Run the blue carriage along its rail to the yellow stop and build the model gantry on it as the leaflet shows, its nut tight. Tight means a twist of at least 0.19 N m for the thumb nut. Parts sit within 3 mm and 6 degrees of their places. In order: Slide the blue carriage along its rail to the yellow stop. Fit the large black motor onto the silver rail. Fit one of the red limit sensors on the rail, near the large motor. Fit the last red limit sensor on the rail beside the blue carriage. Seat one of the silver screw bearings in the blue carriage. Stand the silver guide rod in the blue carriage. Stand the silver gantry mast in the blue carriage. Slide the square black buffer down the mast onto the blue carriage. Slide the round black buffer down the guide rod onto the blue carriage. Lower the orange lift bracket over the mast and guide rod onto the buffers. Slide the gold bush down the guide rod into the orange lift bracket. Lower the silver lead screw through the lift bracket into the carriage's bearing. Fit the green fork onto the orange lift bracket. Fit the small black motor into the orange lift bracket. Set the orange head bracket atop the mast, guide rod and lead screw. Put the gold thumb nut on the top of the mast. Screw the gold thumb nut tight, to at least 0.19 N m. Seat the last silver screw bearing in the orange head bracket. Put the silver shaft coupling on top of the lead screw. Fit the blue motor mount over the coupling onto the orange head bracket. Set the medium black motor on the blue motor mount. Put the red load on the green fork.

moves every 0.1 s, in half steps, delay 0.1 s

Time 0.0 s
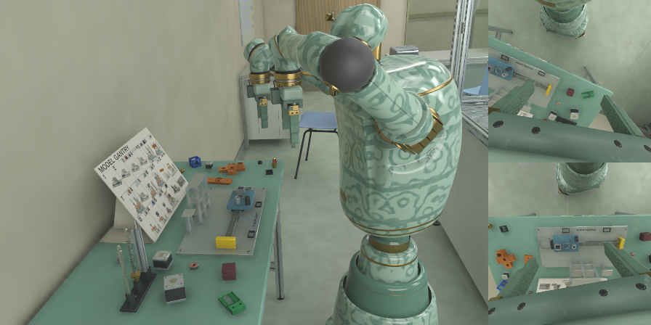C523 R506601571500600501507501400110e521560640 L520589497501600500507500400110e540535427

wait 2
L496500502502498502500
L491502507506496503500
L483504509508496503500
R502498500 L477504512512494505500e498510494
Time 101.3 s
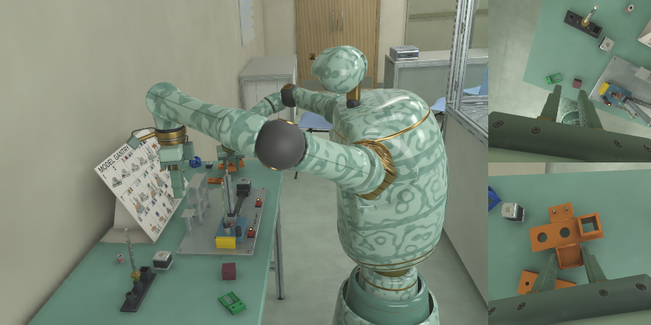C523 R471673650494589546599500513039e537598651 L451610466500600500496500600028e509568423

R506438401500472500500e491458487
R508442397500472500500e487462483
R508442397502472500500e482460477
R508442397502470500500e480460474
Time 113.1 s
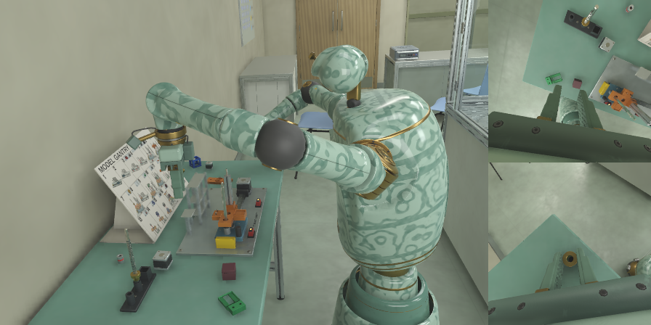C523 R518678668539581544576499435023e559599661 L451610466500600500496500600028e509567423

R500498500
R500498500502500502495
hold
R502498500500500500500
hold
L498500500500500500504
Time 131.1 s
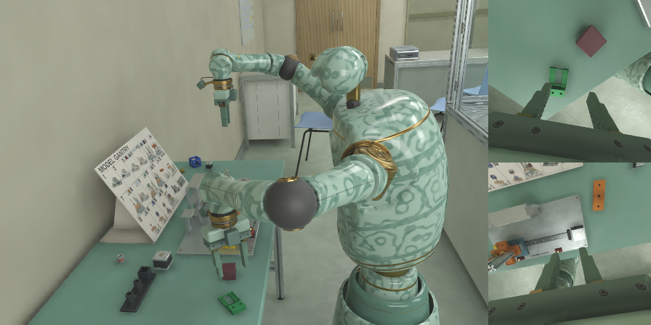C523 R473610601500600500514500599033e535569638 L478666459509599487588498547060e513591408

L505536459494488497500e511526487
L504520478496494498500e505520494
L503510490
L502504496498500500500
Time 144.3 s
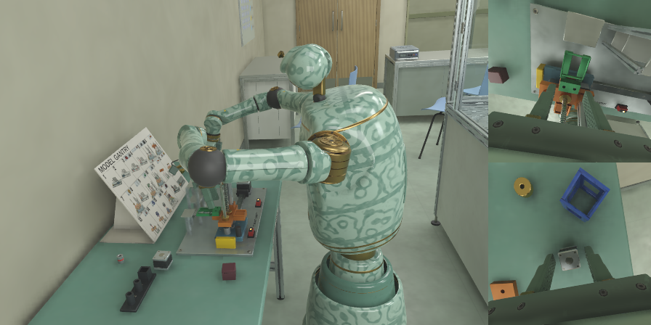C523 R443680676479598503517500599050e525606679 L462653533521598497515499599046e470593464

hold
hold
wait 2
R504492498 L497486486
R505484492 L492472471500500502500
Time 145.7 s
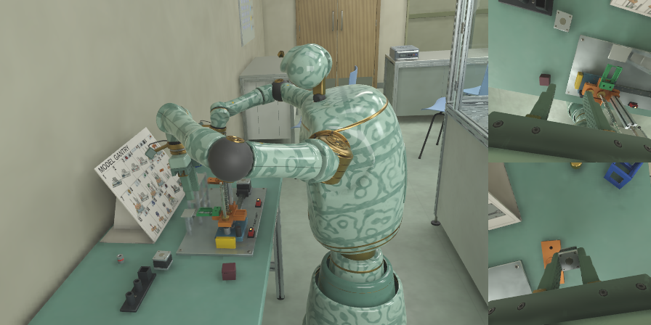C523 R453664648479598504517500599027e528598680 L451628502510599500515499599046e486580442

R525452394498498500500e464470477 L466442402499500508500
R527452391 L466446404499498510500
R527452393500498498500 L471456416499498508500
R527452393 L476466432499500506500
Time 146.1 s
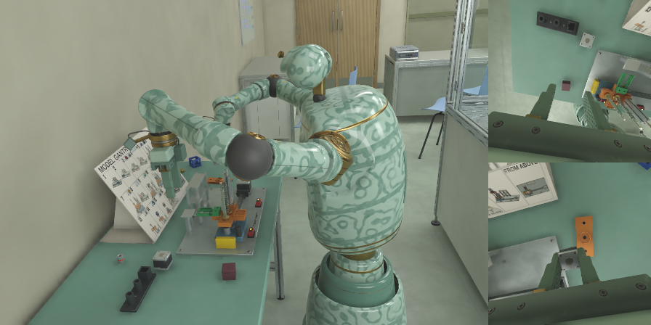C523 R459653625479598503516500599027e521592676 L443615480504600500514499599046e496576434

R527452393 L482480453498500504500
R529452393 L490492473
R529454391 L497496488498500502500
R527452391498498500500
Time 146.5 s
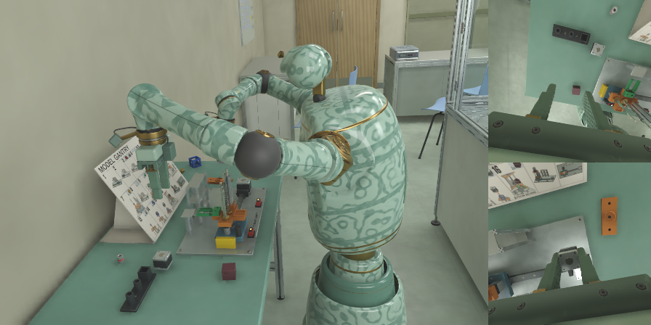C523 R466643602479598504516499599027e510585665 L439611469501600500514500599046e499575432

R527454393
R529454393e459458415
R529454391e462460409 L500500500
R527456393e468466404
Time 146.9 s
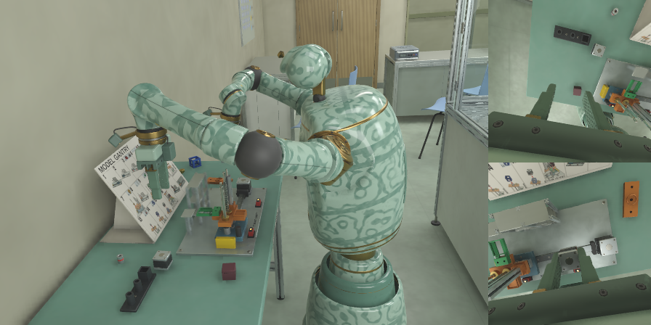C523 R471635581479598504515499599027e499576648 L439610469500600500514500599046e499575432

R529456393
R529456393498498500500
R529460391
R527472395
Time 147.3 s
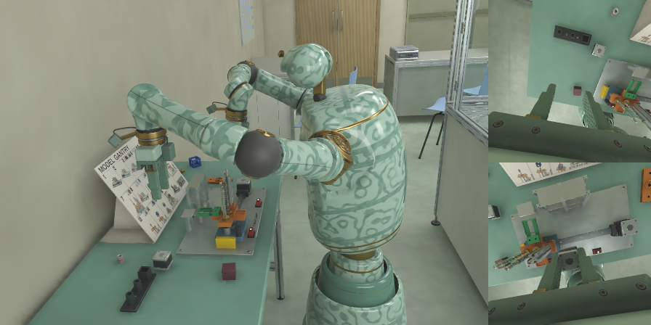C523 R478624555479598504515499599027e493569626 L439611469500600500514500599046e499575432

R524502408
R518534424
R512562447
R505578465
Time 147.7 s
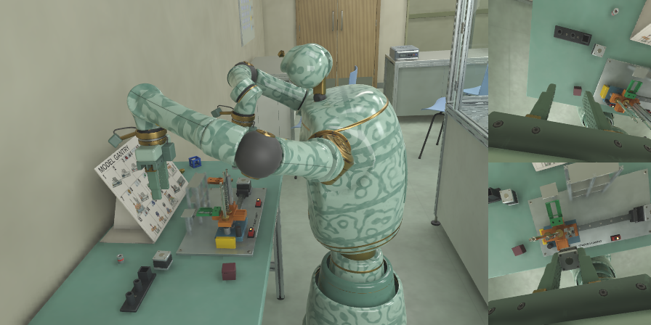C523 R483624535479598504515499599027e492568606 L439610469500600500514500599046e499575432

R501572482
R497558490
R495548492
R494544495
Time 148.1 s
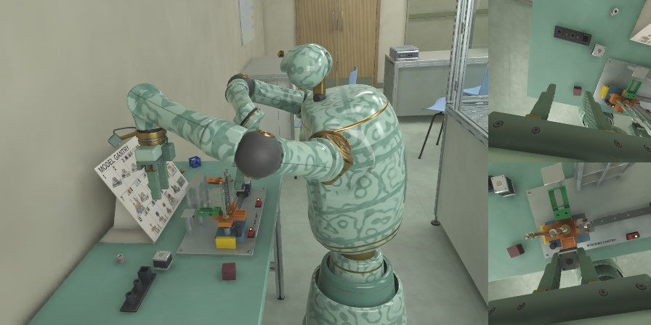C523 R484640530479598503514500599027e488577600 L439610469500600500514500599046e499575432

R496540496
R496538496
R498530498
R500520498
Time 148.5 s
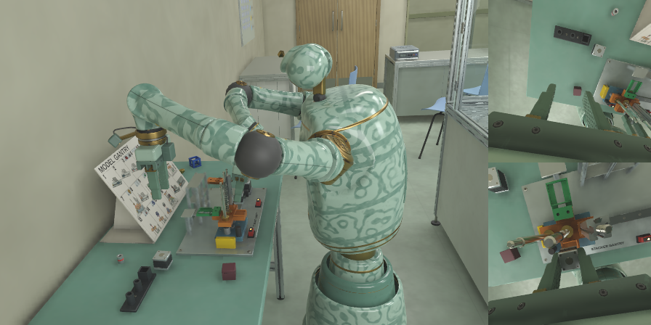C523 R483649528479598503514500599027e487583598 L439610469500600500514500599046e499575432

R500514500
R500510500
hold
R502502500
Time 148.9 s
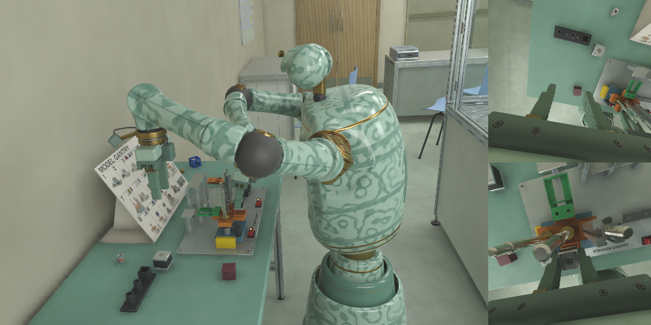C523 R482653528479598503514500599027e486585598 L439610469500600500514500599046e499575432

hold
hold
hold
R502504502
R502508504500502500500
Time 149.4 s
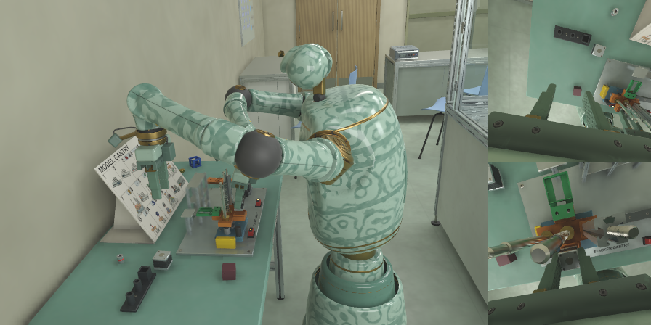C523 R483654528479598503514500599027e486586598 L439611469500600500514500599046e499575432

R502512504500504500500
R500514502
R500512500
R502510500
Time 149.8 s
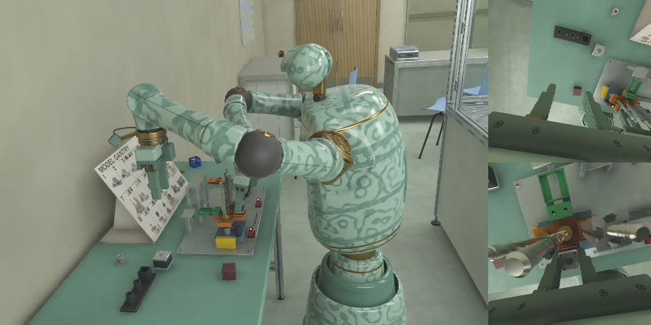C523 R483656529479598503516500599027e485587598 L439610469500600500514500599046e499575432

R502508502
R502504502
hold
R502504500
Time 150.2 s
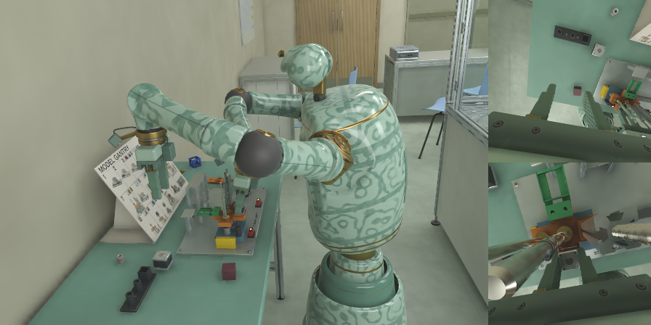C523 R483658529479598503516500599027e485588598 L439610469500600500514500599046e499575432

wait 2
R500506500
R500510502
R500514502
R498518502
R498518502
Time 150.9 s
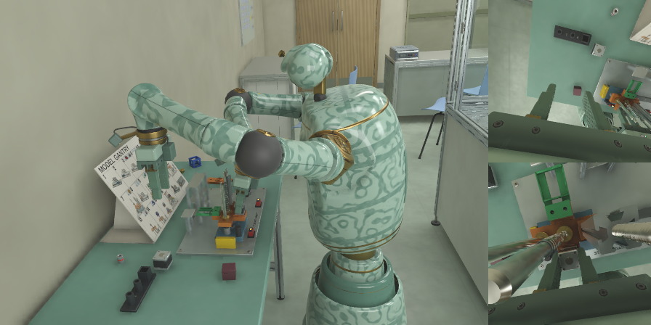C523 R483658529479598503516500599027e485588597 L439610469500600500514500599046e499575432

R498520502
hold
hold
R498516502
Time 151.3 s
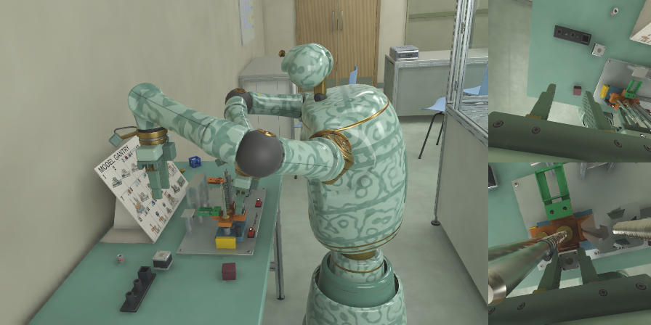C523 R483658529478598503516501599027e485588597 L439610469500600500514500599046e499575432

R498512502
R500504502
R502496502
R502492502
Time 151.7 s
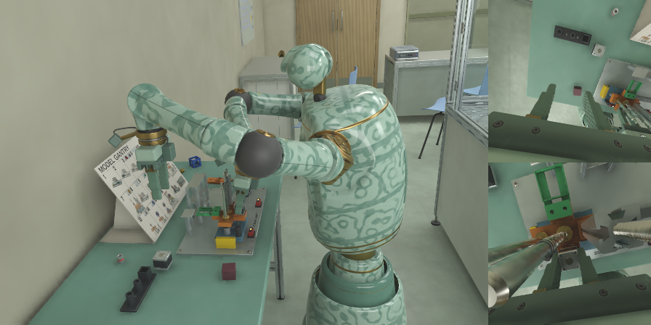C523 R483658529479598503516500599027e485588597 L439611469500600500514500599046e499575432

R502490502
R502490500
hold
hold
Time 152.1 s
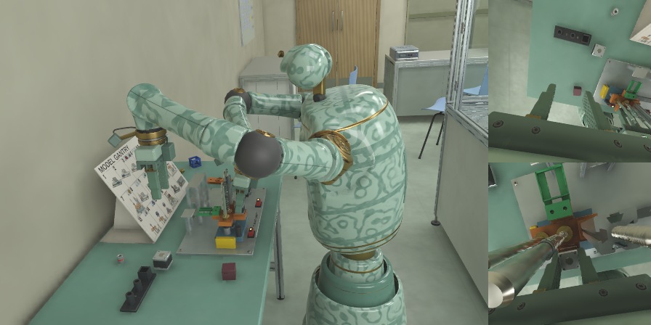C523 R483657529480598503516500599027e485588598 L439610469500600500514500599046e499575432

hold
R502496502
R502498502
R502500502
R502502500
hold
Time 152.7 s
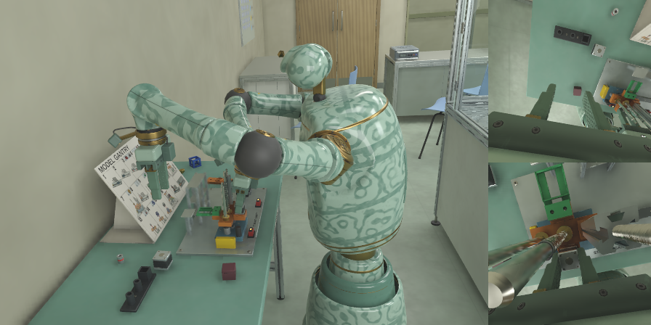C523 R483658529480598503516500599027e485588598 L439610469500600500514500599046e499575432

hold
hold
R502498502500500502510
R502498502500500502509
hold
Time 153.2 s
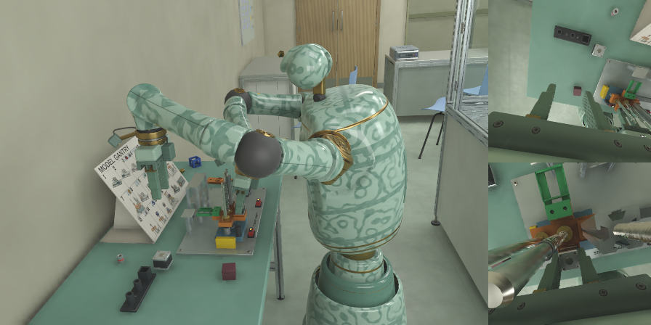C523 R483658529479598503515500599037e485588597 L439611469500600500514500599046e499575432

hold
R502496500
R504486500
R508468499
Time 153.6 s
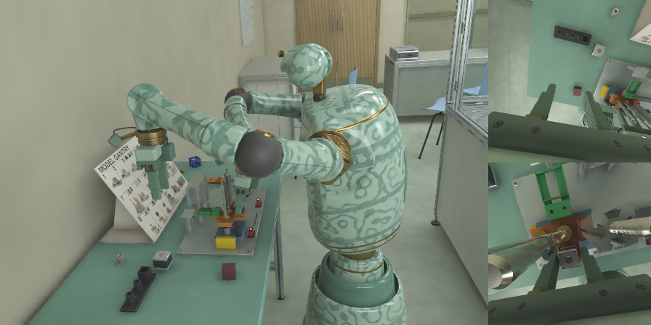C523 R483657529479598503516500599036e485588598 L439611469500600500514500599046e499575432

R510450501
R512430505500502500530
R515410513
R510400525
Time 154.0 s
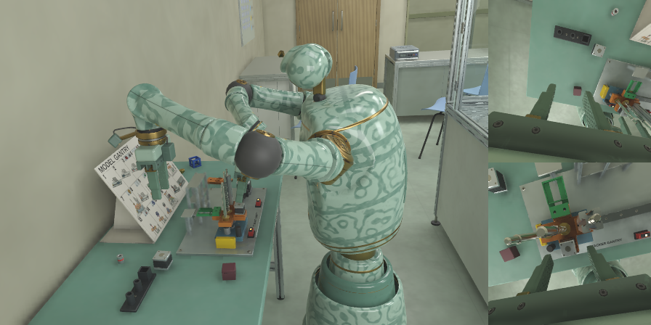C523 R485645530479598503516500599066e487581599 L439611469500600500514500599046e499575432

R503398538500502498500
R496416554e517458557
R486440573500502500500e514472575
R479476590500504500500e509494588
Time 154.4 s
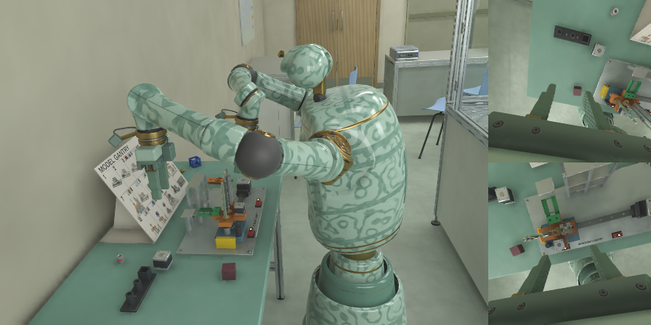C523 R485625539479598503517501598066e491569608 L439611469500600500514500599046e499575432

R478512600502506500500
R477538604
R475550604502504500500
R476556602
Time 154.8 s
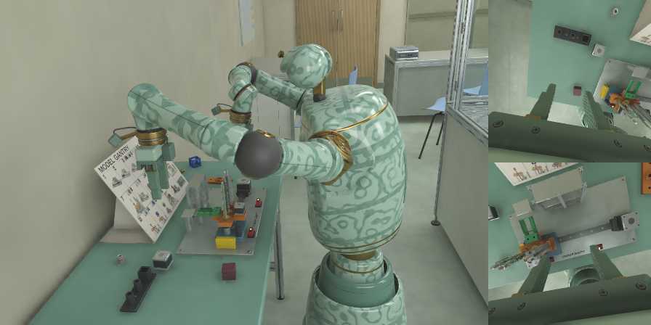C523 R480628561479598504520501598066e493571629 L439610469500600500514500599046e499575432

R476558602502504500500
R478558602502506500500
R478558600
R478560600502504500500
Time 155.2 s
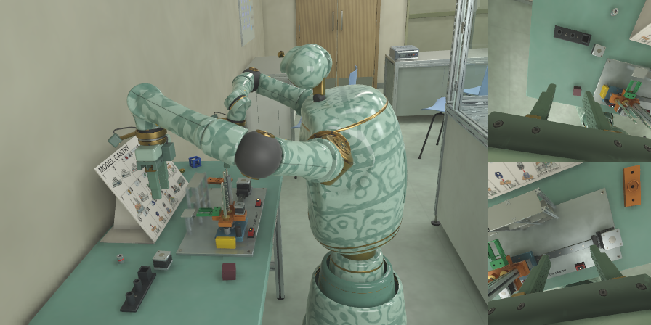C523 R474641583479598505524500597066e498580649 L439610469500600500514500599046e499575432

R478558600502506500500
R478558598
R478558596500504500500
R476560598500504500500
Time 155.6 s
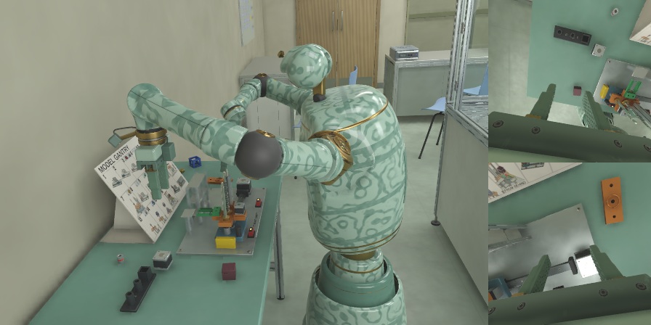C523 R469654605480598505526500597066e509589666 L439610469500600500514500599046e499575432

R476558598502504502500
R476554592502504502500
R473550587
R474542572500502500500
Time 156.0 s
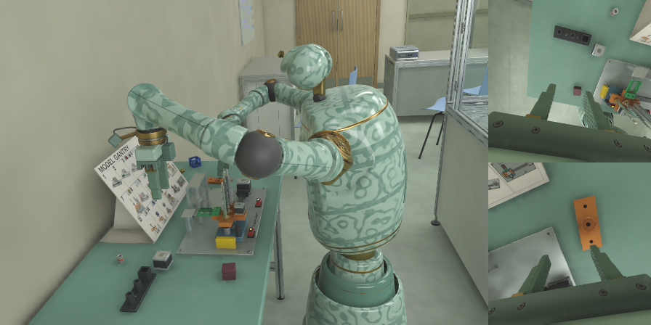C523 R463667626480598506529500596066e520597676 L439610469500600500514500599046e499575432

R478534554
R485522535502502502500
R490512521502502502500e502500502
R495506510e500496500
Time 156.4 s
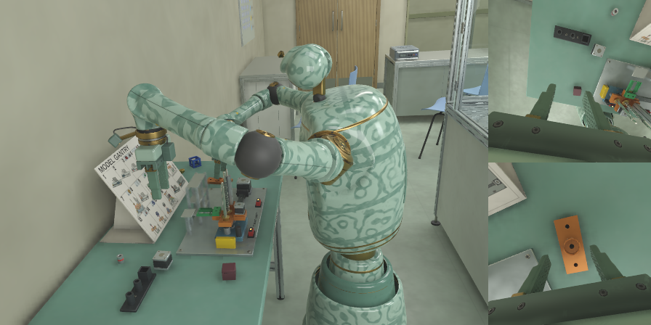C523 R459674636480598506530500595066e524601678 L439610469500600500514500599046e499575432

R498502504
hold
hold
R500508500
R498518500
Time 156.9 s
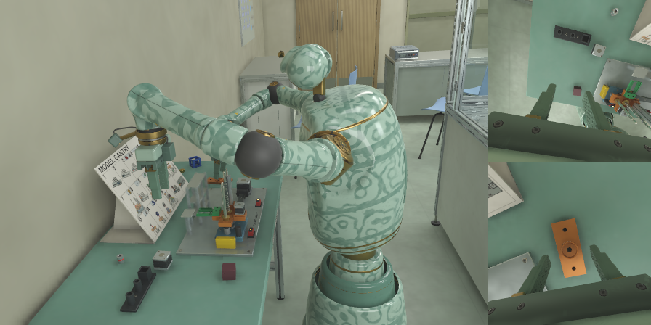C523 R459675637480598507530500595066e524601678 L439610469500600500514500599046e499575432

R496526500
R494532500
R496524502
R498512502
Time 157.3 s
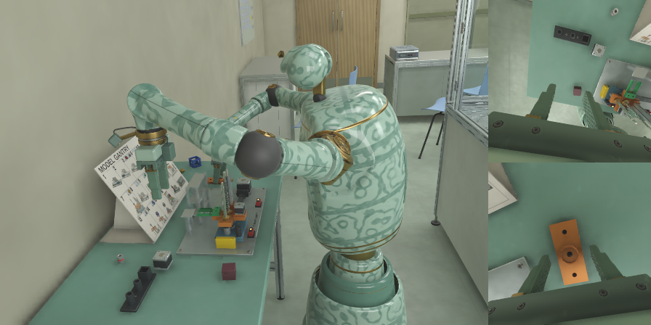C523 R458680637480598507530500595066e522604677 L439610469500600500514500599046e499575432

hold
hold
R500498500500500500468
hold
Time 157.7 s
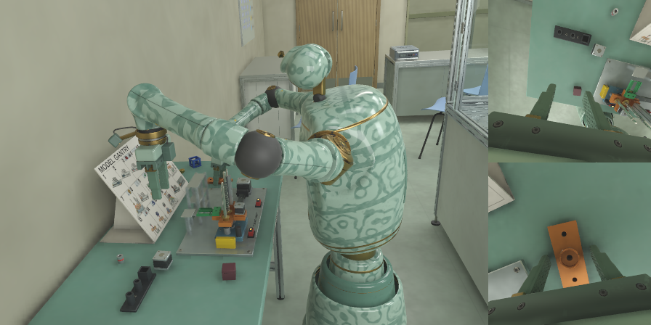C523 R457682638480598507530500595066e522605677 L439610469500600500514500599046e499575432

hold
hold
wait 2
R502492498
R503482492500496500500
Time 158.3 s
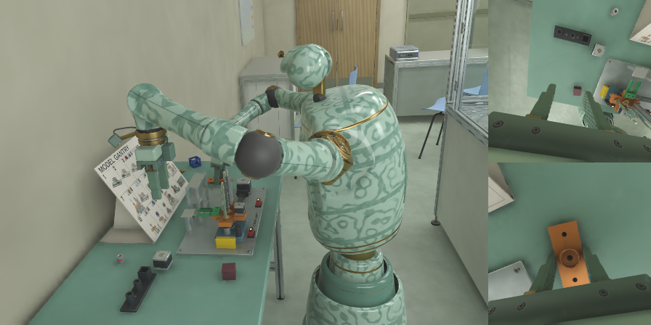C523 R457682638480598507530500595044e522605677 L439610469500600500514500599046e499575432

R508462477500488500500
R513444459500480500500
R519434436500472500500
R524430422498464500500
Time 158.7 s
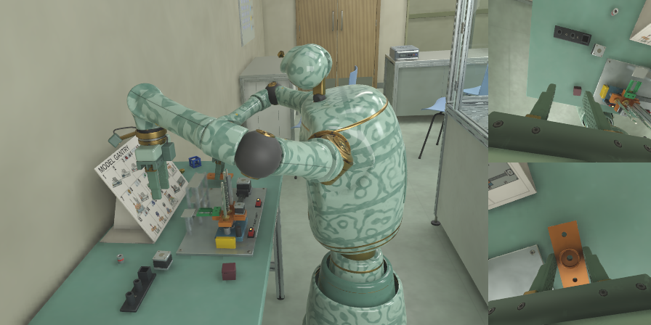C523 R459673631479598504519500598044e522601677 L439610469500600500514500599046e499575432

R525430414500460500500e476460480
R526434408500458500500e470458474
R528438405500456498500
R528440403498454498500
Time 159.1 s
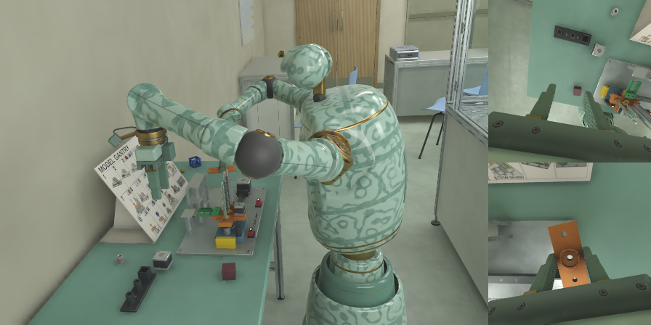C523 R465658612479598498488499599044e518593673 L439611469500600500514500599046e499575432

R528440403498454500500
R530440403500454500500
R528440403500456500500
R528440401498454498500
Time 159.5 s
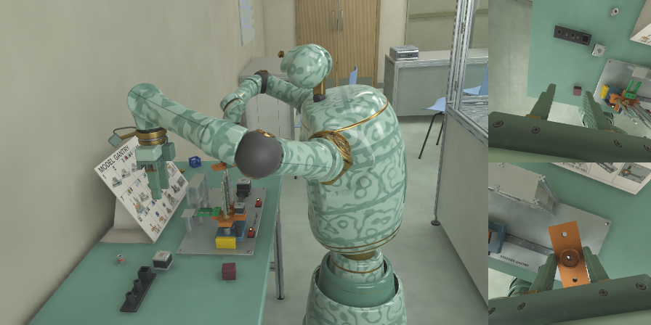C523 R471645591481598491455499589044e509585665 L439610469500600500514500599046e499575432

R530442403498454498500
R530442403498454500500
R530440403498456500500
R532442403500454500500
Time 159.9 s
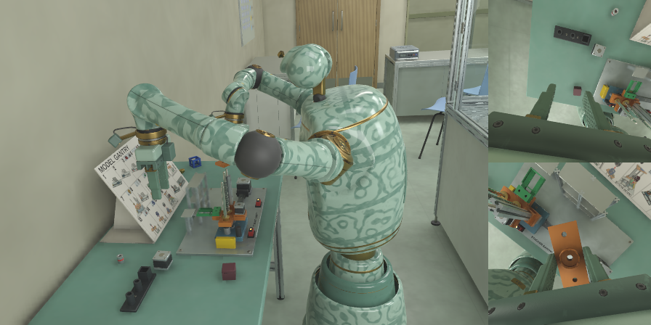C523 R477633570486598485428500569044e501577652 L439610469500600500514500599046e499575432

R532444401500452500500
R530450401498454500500
R530458403498454500500
R530468407498456500500
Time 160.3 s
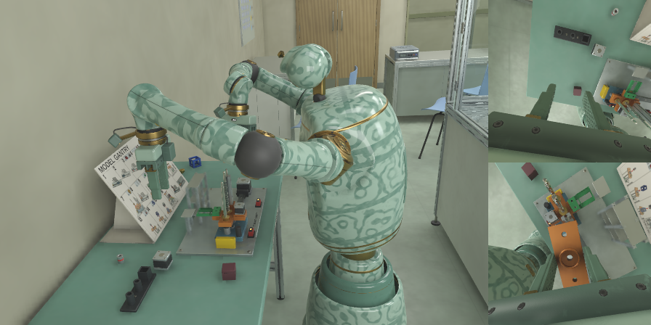C523 R484621549492598482408500540044e495570634 L439610469500600500514500599046e499575432

R526478424498464500500
R517488444498474500500
R511496467498484500500
R505502484498492500500
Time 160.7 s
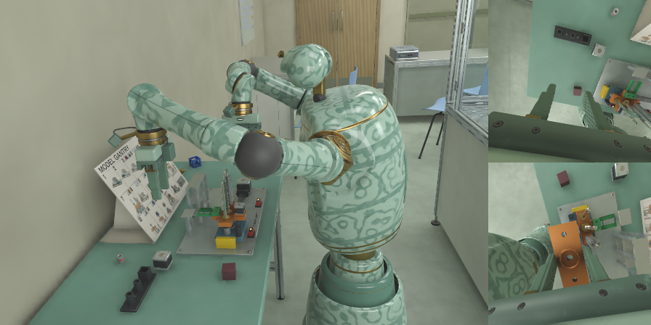C523 R489618535496598480402500517044e493567619 L439611469500600500514500599046e499575432

R501506494
R502508498
R502506500
hold
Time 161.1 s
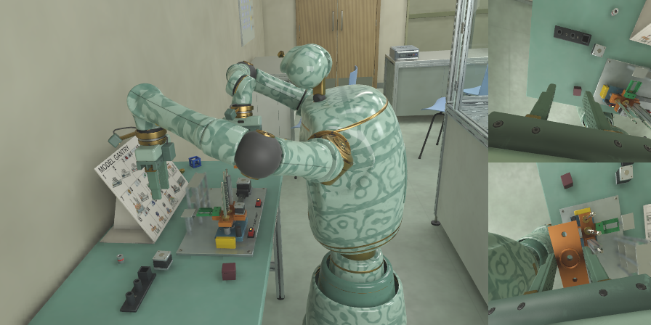C523 R489619533497598479401500514044e492568617 L439610469500600500514500599046e499575432

R500500502
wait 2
R502498500
R500498500
R490500497
R475500494
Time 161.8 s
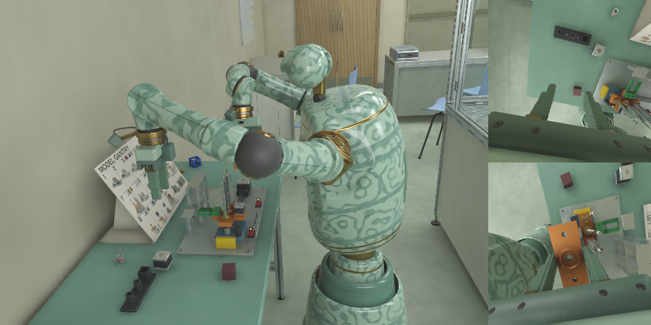C523 R489620533497598479401500514044e492569618 L439610469500600500514500599046e499575432

R461502489
R451504488
R453502488
R463502491
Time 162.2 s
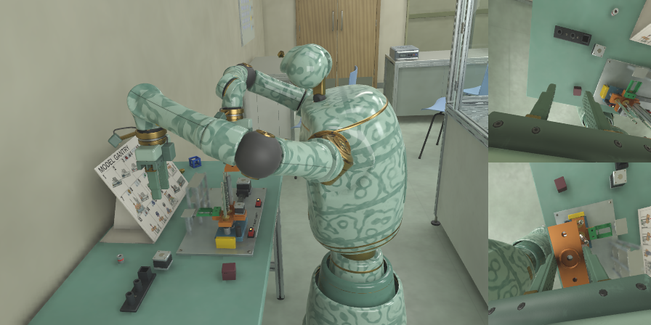C523 R481620531498598479401500514044e491570615 L439611469500600500514500599046e499575432

R473504494498502502500
R482506496
R492510499
R500514500
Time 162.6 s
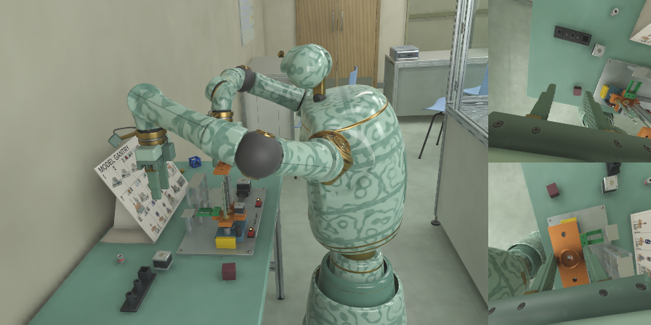C523 R474622529497598479401500515044e490571613 L439610469500600500514500599046e499575432

R502514500
R500512500
R500510500
R502510500
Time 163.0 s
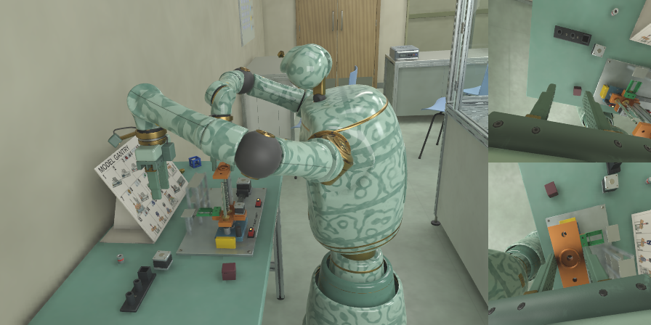C523 R474625529497598479401500515044e489573613 L439610469500600500514500599046e499575432

R502508500
R502506500
hold
hold
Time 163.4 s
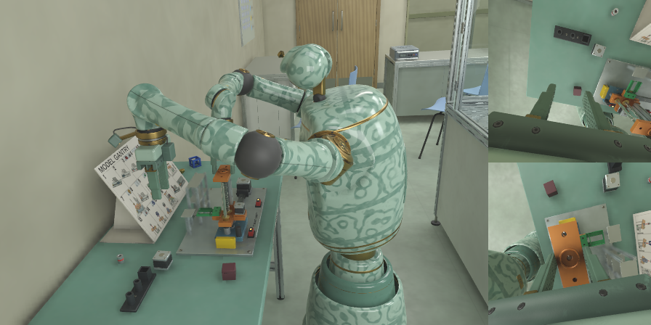C523 R474627529497598479401500515044e489574613 L439610469500600500514500599046e499575432

hold
R502500502
R500504502
R500508500
R502512500
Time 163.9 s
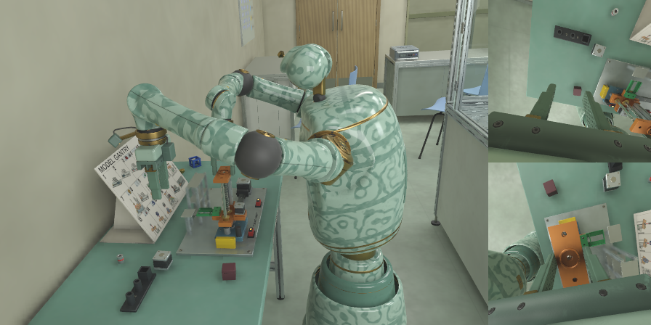C523 R474628529497598479401500515044e489575613 L439610469500600500514500599046e499575432

R502516500
R500516500
R500512500
R502506500
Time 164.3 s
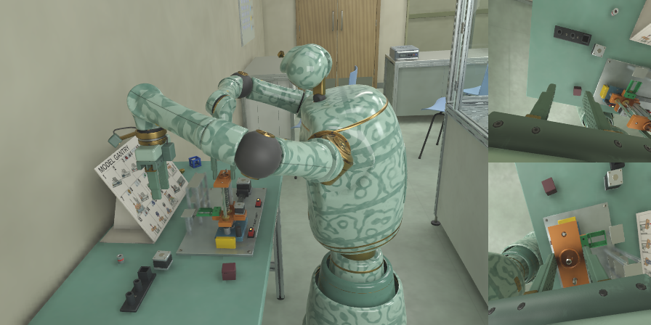C523 R474632529497598479401500515044e488576613 L439611469500600500514500599046e499575432

R502502500
hold
hold
R502502500500500500510
R502502500500500500508
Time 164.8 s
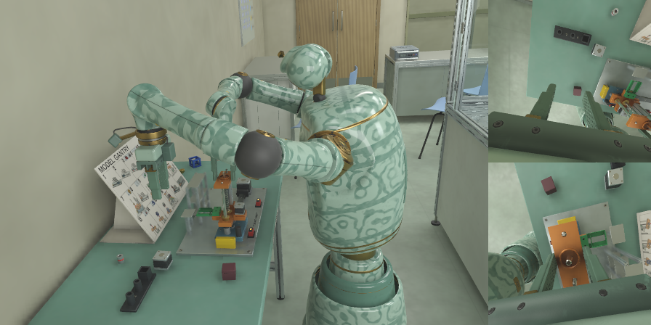C523 R474632529497598479401500515044e488577613 L439610469500600500514500599046e499575432

hold
hold
R502492502
R502484504
